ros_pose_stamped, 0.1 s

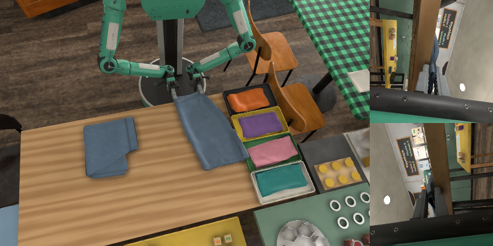R 464 -33 6, 99 10 11, 11 1 -99, 13. L 446 127 1, 97 10 21, -21 -3 98, 11. Base. Camera 1190 -121 1293, -40 9 -91, 14 99 3
right_pose: {position: {x: 0.4639, y: -0.0332, z: 0.0063}, orientation: {x: -0.497, y: 0.447, z: -0.498, w: 0.552}}
right_gripper: {position: 0.0131}
left_pose: {position: {x: 0.4462, y: 0.1273, z: 0.0008}, orientation: {x: 0.422, y: 0.467, z: 0.579, w: 0.519}}
left_gripper: {position: 0.0108}
base: {forward: 0.0000, left: 0.0000, turn_left: 0.000}

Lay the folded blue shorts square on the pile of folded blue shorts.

right_pose: {position: {x: 0.4638, y: -0.0330, z: 0.0064}, orientation: {x: -0.498, y: 0.447, z: -0.498, w: 0.552}}
right_gripper: {position: 0.0101}
left_pose: {position: {x: 0.4460, y: 0.1265, z: 0.0009}, orientation: {x: 0.422, y: 0.467, z: 0.579, w: 0.518}}
left_gripper: {position: 0.0078}
base: {forward: 0.0001, left: -0.0002, turn_left: 0.001}
